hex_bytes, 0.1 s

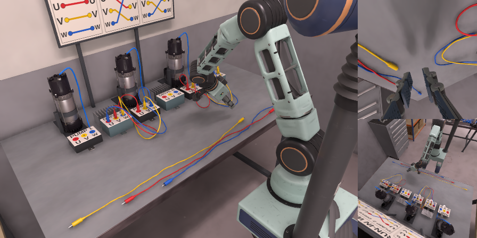R 193 629 1033, 49 75 45, -51 -16 84, 25. Base. Camera 715, -2 56 83, 100 4 0

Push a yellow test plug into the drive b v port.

8937437FB8007A4733D18800800800
